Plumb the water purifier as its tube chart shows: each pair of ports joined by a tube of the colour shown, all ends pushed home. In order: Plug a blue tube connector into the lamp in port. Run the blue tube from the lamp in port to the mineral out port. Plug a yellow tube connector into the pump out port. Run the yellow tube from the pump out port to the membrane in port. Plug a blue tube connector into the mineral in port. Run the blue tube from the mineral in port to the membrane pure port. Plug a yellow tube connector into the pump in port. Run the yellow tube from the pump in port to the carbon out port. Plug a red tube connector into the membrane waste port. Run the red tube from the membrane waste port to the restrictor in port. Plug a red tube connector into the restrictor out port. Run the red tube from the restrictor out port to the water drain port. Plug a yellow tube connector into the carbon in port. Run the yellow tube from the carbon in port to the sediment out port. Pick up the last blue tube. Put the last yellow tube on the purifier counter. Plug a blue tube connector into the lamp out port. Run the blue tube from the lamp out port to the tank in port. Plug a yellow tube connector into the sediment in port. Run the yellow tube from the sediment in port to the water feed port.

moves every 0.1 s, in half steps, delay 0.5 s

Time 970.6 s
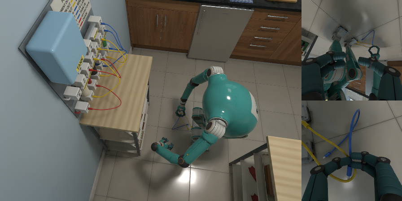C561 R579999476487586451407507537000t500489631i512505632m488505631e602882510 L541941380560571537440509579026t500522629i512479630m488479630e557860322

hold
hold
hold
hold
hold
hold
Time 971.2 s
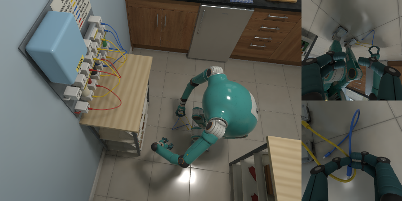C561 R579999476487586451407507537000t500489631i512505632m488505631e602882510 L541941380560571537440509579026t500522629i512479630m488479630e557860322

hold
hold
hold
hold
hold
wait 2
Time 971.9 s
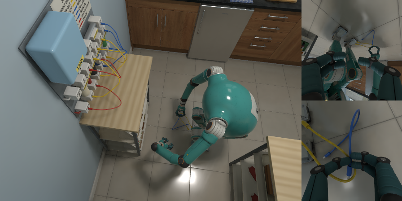C561 R579999476487586451407507537000t500489631i512505632m488505631e602882510 L541941380560571537440509579026t500522629i512479630m488479630e557860322

hold
hold
hold
hold
hold
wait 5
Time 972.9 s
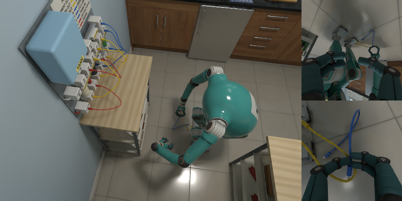C561 R579999476487586451407507537000t500489631i512505632m488505631e602882510 L541941380560571537440509579026t500522629i512479630m488479630e557860322

hold
hold
hold
hold
hold
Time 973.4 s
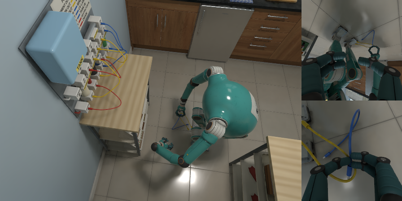C561 R579999476487586451407507537000t500489631i512505632m488505631e602882510 L541941380560571537440509579026t500522629i512479630m488479630e557860322

hold
hold
hold
hold
hold
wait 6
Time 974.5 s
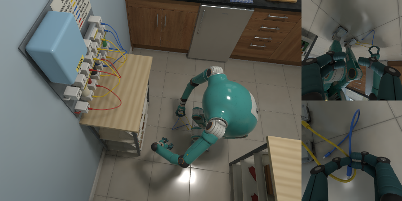C561 R579999476487586451407507537000t500489631i512505632m488505631e602882510 L541941380560571537440509579026t500522629i512479630m488479630e557860322

hold
hold
hold
hold
hold
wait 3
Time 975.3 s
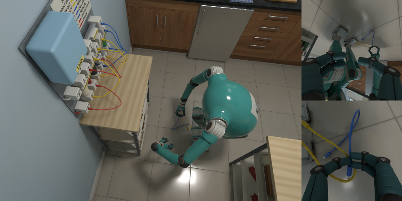C561 R579999476487586451407507537000t500489631i512505632m488505631e602882510 L541941380560571537440509579026t500522629i512479630m488479630e557860322

hold
hold
hold
hold
hold
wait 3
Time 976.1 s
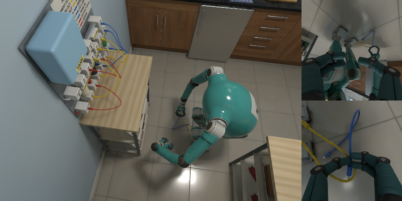C561 R579999476487586451407507537000t500489631i512505632m488505631e602882510 L541941380560571537440509579026t500522629i512479630m488479630e557860322

hold
hold
hold
hold
hold
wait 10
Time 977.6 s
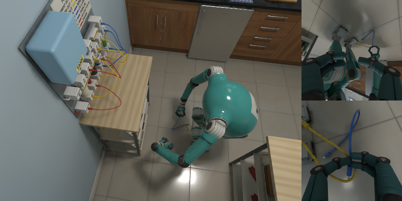C561 R579999476487586451407507537000t500489631i512505632m488505631e602882510 L541941380560571537440509579026t500522629i512479630m488479630e557860322

hold
hold
hold
hold
hold
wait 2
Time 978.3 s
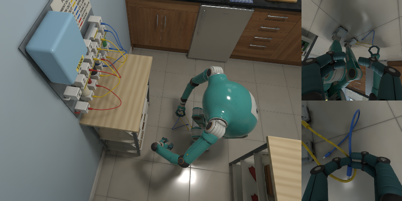C561 R579999476487586451407507537000t500489631i512505632m488505631e602882510 L541941380560571537440509579026t500522629i512479630m488479630e557860322

hold
hold
hold
hold
hold
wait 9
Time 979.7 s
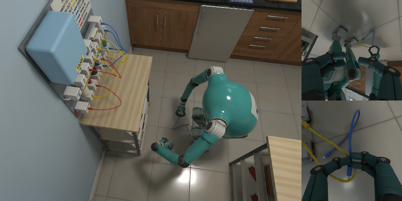C561 R579999476487586451407507537000t500489631i512505632m488505631e602882510 L541941380560571537440509579026t500522629i512479630m488479630e557860322

hold
hold
hold
hold
hold
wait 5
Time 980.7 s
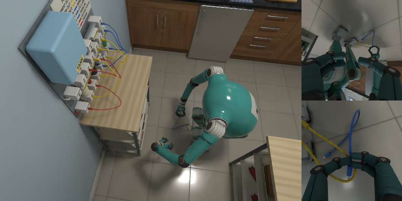C561 R579999476487586451407507537000t500489631i512505632m488505631e602882510 L541941380560571537440509579026t500522629i512479630m488479630e557860322

hold
hold
hold
hold
hold
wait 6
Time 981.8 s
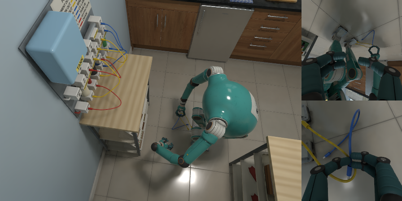C561 R579999476487586451407507537000t500489631i512505632m488505631e602882510 L541941380560571537440509579026t500522629i512479630m488479630e557860322

hold
hold
hold
hold
hold
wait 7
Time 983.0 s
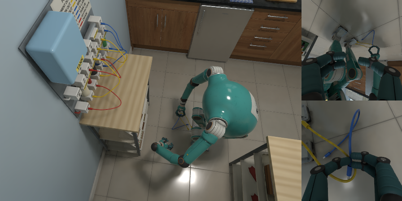C561 R579999476487586451407507537000t500489631i512505632m488505631e602882510 L541941380560571537440509579026t500522629i512479630m488479630e557860322

hold
hold
hold
hold
hold
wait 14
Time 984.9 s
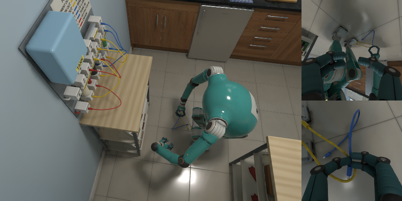C561 R579999476487586451407507537000t500489631i512505632m488505631e602882510 L541941380560571537440509579026t500522629i512479630m488479630e557860322

hold
hold
hold
hold
hold
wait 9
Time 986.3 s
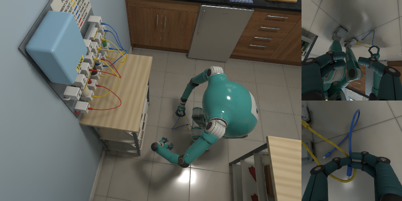C561 R579999476487586451407507537000t500489631i512505632m488505631e602882510 L541941380560571537440509579026t500522629i512479630m488479630e557860322

hold
hold
hold
hold
hold
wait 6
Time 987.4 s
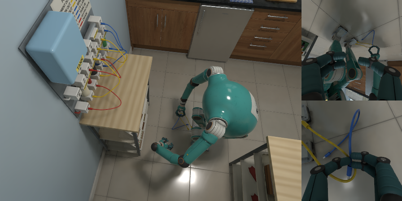C561 R579999476487586451407507537000t500489631i512505632m488505631e602882510 L541941380560571537440509579026t500522629i512479630m488479630e557860322

hold
hold
hold
hold
hold
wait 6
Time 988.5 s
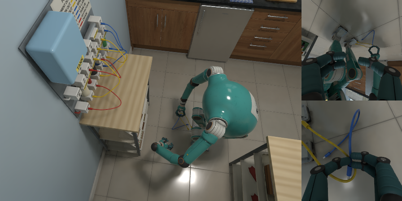C561 R579999476487586451407507537000t500489631i512505632m488505631e602882510 L541941380560571537440509579026t500522629i512479630m488479630e557860322

hold
hold
hold
hold
hold
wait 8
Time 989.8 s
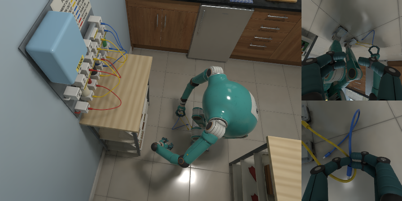C561 R579999476487586451407507537000t500489631i512505632m488505631e602882510 L541941380560571537440509579026t500522629i512479630m488479630e557860322

hold
hold
hold
hold
hold
hold
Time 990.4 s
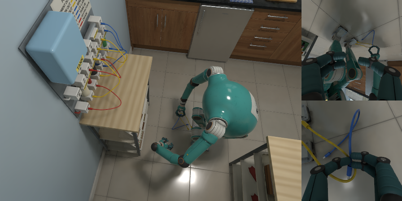C561 R579999476487586451407507537000t500489631i512505632m488505631e602882510 L541941380560571537440509579026t500522629i512479630m488479630e557860322

hold
hold
hold
hold
hold
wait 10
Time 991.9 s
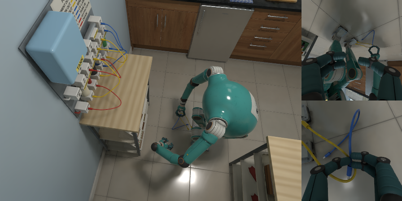C561 R579999476487586451407507537000t500489631i512505632m488505631e602882510 L541941380560571537440509579026t500522629i512479630m488479630e557860322

hold
hold
hold
hold
hold
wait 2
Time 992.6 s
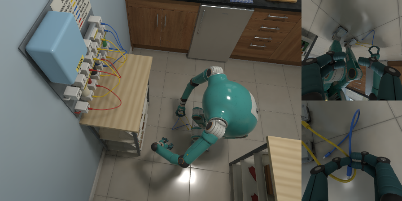C561 R579999476487586451407507537000t500489631i512505632m488505631e602882510 L541941380560571537440509579026t500522629i512479630m488479630e557860322

hold
hold
hold
hold
hold
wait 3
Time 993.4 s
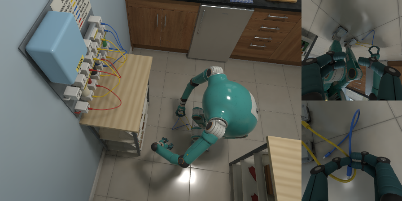C561 R579999476487586451407507537000t500489631i512505632m488505631e602882510 L541941380560571537440509579026t500522629i512479630m488479630e557860322

hold
hold
hold
hold
hold
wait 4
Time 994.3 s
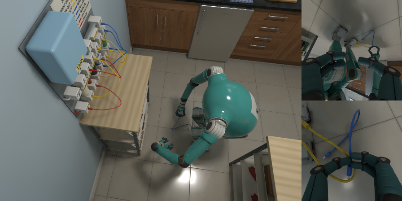C561 R579999476487586451407507537000t500489631i512505632m488505631e602882510 L541941380560571537440509579026t500522629i512479630m488479630e557860322

hold
hold
hold
hold
hold
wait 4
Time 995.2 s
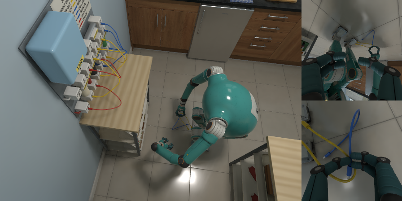C561 R579999476487586451407507537000t500489631i512505632m488505631e602882510 L541941380560571537440509579026t500522629i512479630m488479630e557860322

hold
hold
hold
hold
hold
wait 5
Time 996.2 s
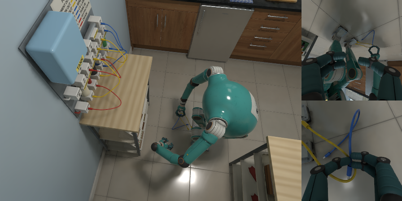C561 R579999476487586451407507537000t500489631i512505632m488505631e602882510 L541941380560571537440509579026t500522629i512479630m488479630e557860322

hold
hold
hold
hold
hold
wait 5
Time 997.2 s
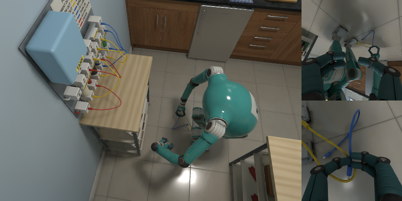C561 R579999476487586451407507537000t500489631i512505632m488505631e602882510 L541941380560571537440509579026t500522629i512479630m488479630e557860322

hold
hold
hold
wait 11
R499500498
R497498497
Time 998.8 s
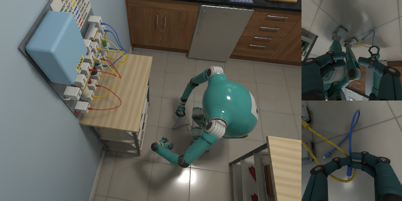C561 R579999476487586451407507537000t500489631i512505632m488505631e602882510 L541941380560571537440509579026t500522629i512479630m488479630e557860322

R496496495
R496496495
R496496495
R495496493
R496498495
R497498497
R497490497
R497480497
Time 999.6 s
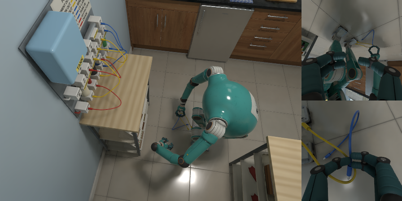C561 R578999474487586451407507537000t500489631i512505632m488505631e602882511 L541941380560571537440509579026t500522629i512479630m488479630e557860322

R494472494
R491466493502500499500
R487460492502498499500
R483458489502496499500
R478460486504496499500
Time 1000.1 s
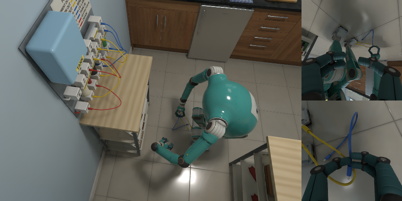C561 R577999473487586451407507537000t500489631i512505632m488505631e600880515 L541941380560571537440509579026t500522629i512479630m488479630e558860322

R476462485504496499500
R471464485504496501500
R467466486506494500500
R463470485508494497500
R461472486508494497500t500505497i500496497
